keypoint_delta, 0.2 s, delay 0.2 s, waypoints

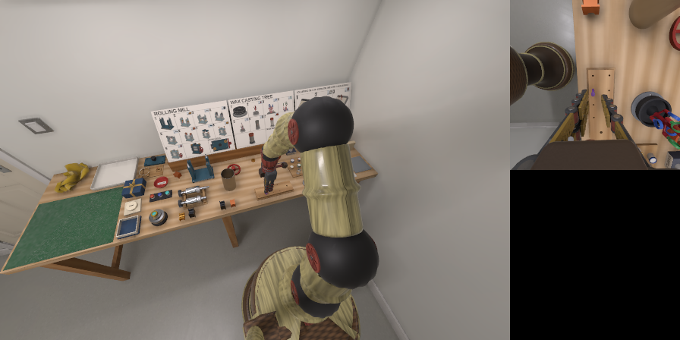R 69 799 511, 1 100 1, -30 0 95, 26. Camera 890, 0 78 62, 100 0 0

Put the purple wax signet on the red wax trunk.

R500512495497499497499500498
